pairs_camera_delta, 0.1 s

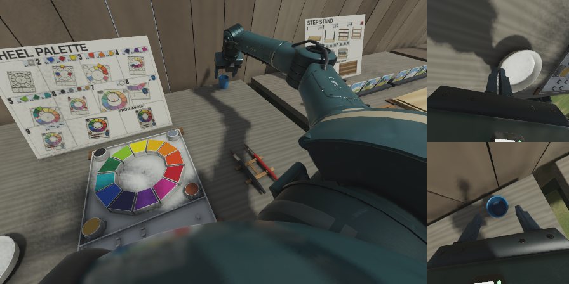R 55 -320 746, -8 22 97, 99 -11 11, 74. L -472 243 258, 27 59 76, 88 -47 5, 5. Base. Head -39 46. Camera 389, 0 -70 -72

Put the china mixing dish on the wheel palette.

R: position x=+0 y=+0 z=+0 | L: position x=+1 y=-10 z=-9 rotation rx=+0.1 ry=+0.1 rz=+0.0 grip=-2 | base forward=+0 left=+0 turn_left=+0.0 | head pan=+0.1 tilt=+0.0
